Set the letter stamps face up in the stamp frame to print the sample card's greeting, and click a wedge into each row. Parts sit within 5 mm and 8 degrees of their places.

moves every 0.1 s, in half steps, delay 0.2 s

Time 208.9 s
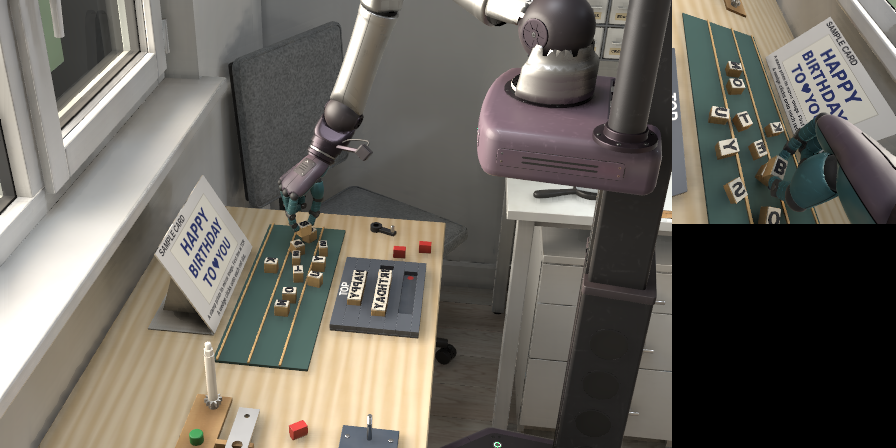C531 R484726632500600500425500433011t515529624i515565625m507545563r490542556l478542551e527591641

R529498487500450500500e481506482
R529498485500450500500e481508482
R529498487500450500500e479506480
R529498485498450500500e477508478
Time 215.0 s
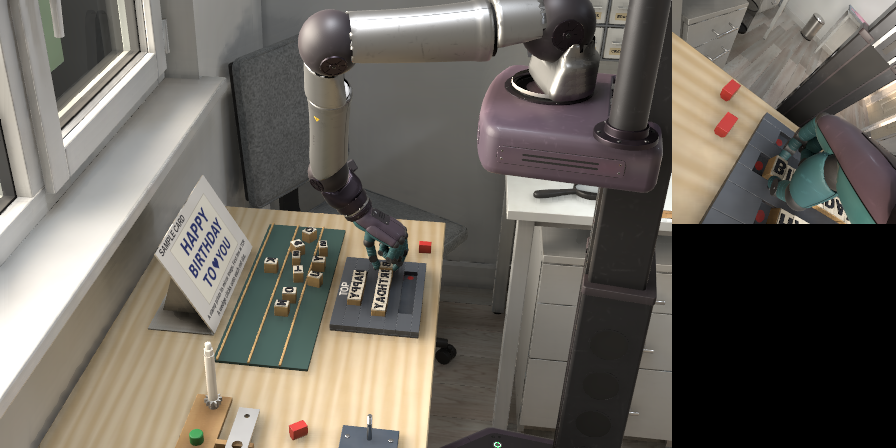C531 R525737611500600500599500486011t516529624i515565625m507545563r490542556l478542551e499609570

hold
hold
hold
Rt501510497i501491498
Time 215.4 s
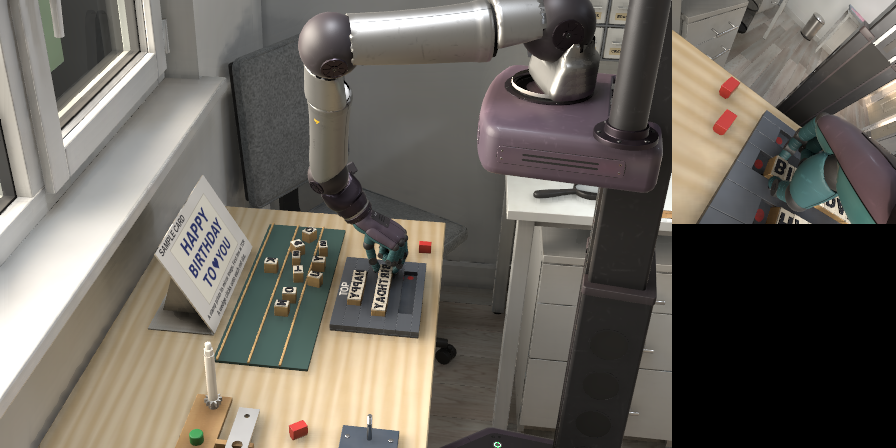C531 R525738611500600500599500486011t515529624i515565625m507545563r490542556l478542551e499609570

Rt500503499i500497499
Rt500499500i500501500
Rt500497500i500503500
Rt500497500i500503500
hold
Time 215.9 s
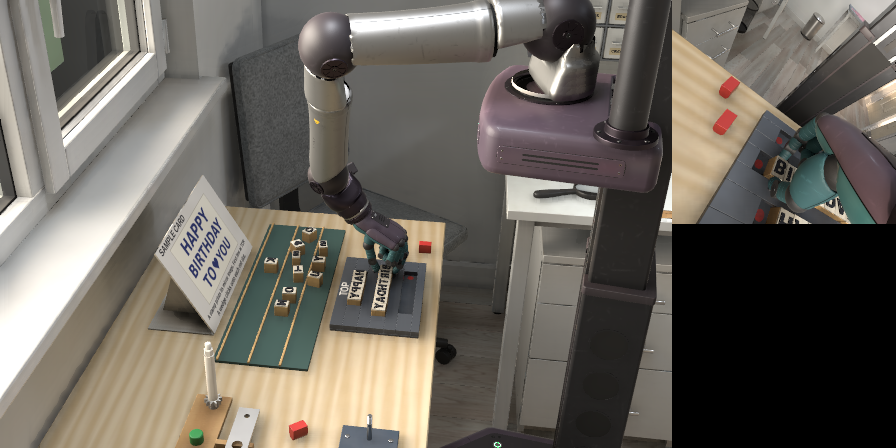C531 R525738611500600500599500486014t515527624i515567625m507545563r490542556l478542551e499609570

Rt500498500m500499502r500499502l500499501
Rm500499506r500499504l500498504
Rm500498507l501497504
Rt500499500i500501500m499499507r500499506l501499505
Rm499500503
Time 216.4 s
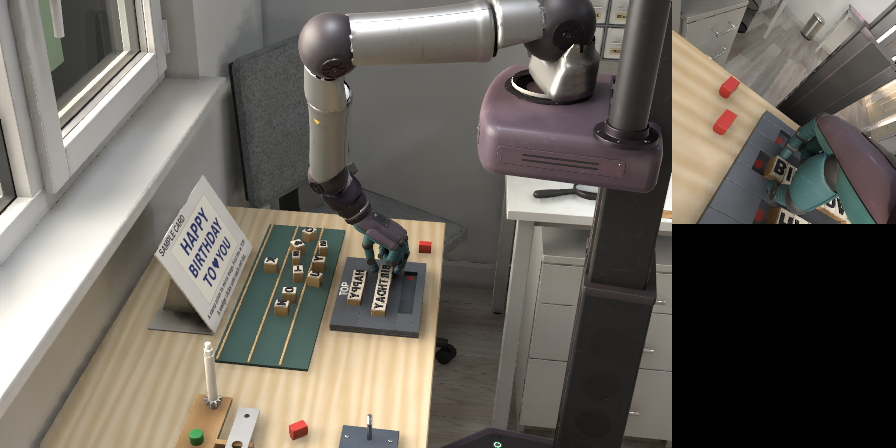C531 R525738611500600500599500486017t515525624i515569625m507543568r490541559l478540554e499609570

Rm500500502r500499505l500500502
Rm500500502r500500502l500500502
Rr500500502
R502492500m500500502l500500502
